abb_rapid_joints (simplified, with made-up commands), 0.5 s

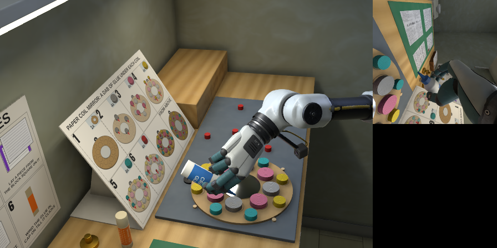R joints -14 27 118 45 -40 -81, 455 -277 121, 75 -21 -63, 34 94 8, 29, tips 15 21 124, 24 65 125, 7 66 125, -10 43 56, -22 42 51. Torso joints 435. Base. Camera 553 383 684, -7 -85 -53, -99 12 -7
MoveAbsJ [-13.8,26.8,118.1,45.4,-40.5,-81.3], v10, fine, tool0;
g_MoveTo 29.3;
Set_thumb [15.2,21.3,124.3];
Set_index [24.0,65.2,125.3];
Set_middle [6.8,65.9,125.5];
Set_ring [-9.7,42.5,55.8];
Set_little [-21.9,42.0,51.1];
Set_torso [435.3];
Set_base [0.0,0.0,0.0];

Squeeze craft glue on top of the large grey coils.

MoveAbsJ [-17.7,23.7,118.9,41.1,-38.6,-104.3], v40, fine, tool0;
g_MoveTo 14.8;
Set_thumb [17.3,44.0,118.9];
Set_index [22.3,56.1,122.5];
Set_middle [5.6,54.4,121.3];
Set_ring [-9.9,42.0,56.3];
Set_little [-21.5,42.1,51.1];
